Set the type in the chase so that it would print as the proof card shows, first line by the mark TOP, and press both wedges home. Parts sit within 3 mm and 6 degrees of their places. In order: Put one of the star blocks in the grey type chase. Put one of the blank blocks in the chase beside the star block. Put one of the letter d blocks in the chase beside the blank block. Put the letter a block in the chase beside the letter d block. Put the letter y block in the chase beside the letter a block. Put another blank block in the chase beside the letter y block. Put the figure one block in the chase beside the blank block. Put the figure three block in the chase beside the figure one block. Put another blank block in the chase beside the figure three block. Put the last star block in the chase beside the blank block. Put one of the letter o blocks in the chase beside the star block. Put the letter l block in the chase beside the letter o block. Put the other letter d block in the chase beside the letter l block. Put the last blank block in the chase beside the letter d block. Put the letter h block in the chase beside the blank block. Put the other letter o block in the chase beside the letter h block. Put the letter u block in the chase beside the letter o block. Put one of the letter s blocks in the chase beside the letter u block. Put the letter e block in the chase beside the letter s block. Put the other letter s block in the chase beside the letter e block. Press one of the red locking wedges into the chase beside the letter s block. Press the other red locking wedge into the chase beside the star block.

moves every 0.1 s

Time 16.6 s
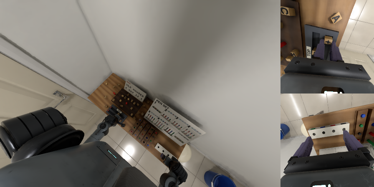C568 R552710198499600500422500562094e489629137 L451736274509599510439513422021e409630202 E537569

L500505500494500505500
L501507500493500506500
L502508499493500506515
L502509499496500504508
hold
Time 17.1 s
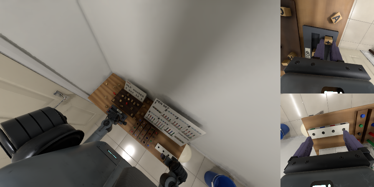C568 R551710198499600500422500562094e490629137 L451736275501600500438500421021e410634207 E537569

L501508498
hold
hold
hold
hold
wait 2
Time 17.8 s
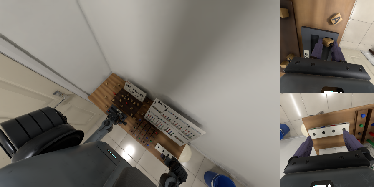C568 R552710198499600500422500562094e489629137 L451738274501600500439500421031e410635208 E537569

L500498501499500500494
L500495501
L501491500
L502487499
L509486499499500502500
